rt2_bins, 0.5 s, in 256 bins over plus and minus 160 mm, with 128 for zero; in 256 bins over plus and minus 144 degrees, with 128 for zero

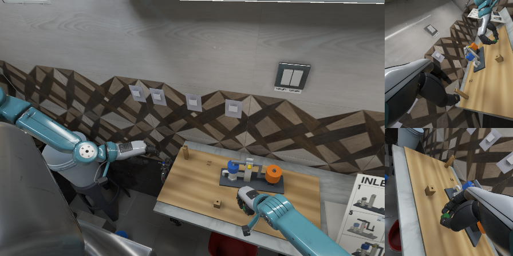R 397 -272 74, -1 0 -100, 78 62 0, 9, tips 16 34 124, 24 58 126, 6 59 125. L 427 82 199, 36 -22 -91, -57 71 -40, 20, tips 15 -23 124, 15 -72 126, 7 -43 74. Base. Camera 57 -273 848, 62 29 -73, 33 -94 -9

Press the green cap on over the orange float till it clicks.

0 205 91 174 128 128 123 255 128 133 126 128 126 126 127 126 127 128 128 128 128 128 128 201 128 128 128 128 128 128 128 128 128 128 128 128
